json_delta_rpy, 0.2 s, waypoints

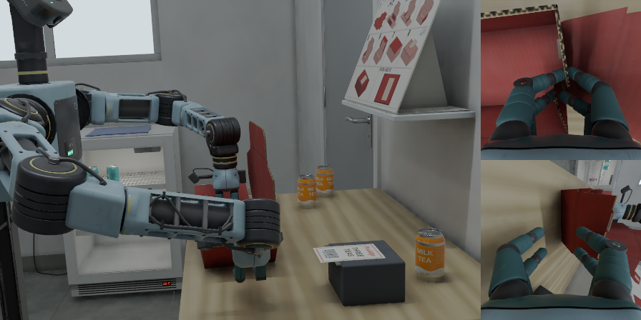R 477 -239 69, -6 86 -51, -4 51 86, 45, tips 18 -31 132, 19 30 131, -19 30 131, -19 -31 131. L 456 101 36, 1 0 -100, 1 100 0, 0, tips 18 15 133, 19 1 124, -19 -10 127, -19 3 123. Base. Camera 428 -1242 433, 5 98 -18, 100 -6 -5

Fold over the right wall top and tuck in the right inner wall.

{"right": {"position": {"x": -2.3, "y": 34.0, "z": 19.9}, "rotation": {"roll": 4.8, "pitch": 0.4, "yaw": 0.0}, "grip": 0.39, "thumb": {"thumb_x": 0.0, "thumb_y": 1.0, "thumb_z": 0.0}, "index": {"index_x": 0.0, "index_y": -0.1, "index_z": 0.3}, "middle": {"middle_x": 0.0, "middle_y": -0.1, "middle_z": 0.3}, "ring": {"ring_x": 0.0, "ring_y": 1.1, "ring_z": 0.0}}, "left": {"position": {"x": 0.6, "y": -0.1, "z": -3.4}, "rotation": {"roll": -0.1, "pitch": 0.3, "yaw": -0.2}, "thumb": {"thumb_x": -0.1, "thumb_y": -5.7, "thumb_z": -1.5}, "index": {"index_x": 0.0, "index_y": 12.8, "index_z": -9.0}, "middle": {"middle_x": 0.0, "middle_y": 18.5, "middle_z": -9.8}, "ring": {"ring_x": 0.0, "ring_y": -13.0, "ring_z": -7.1}}}
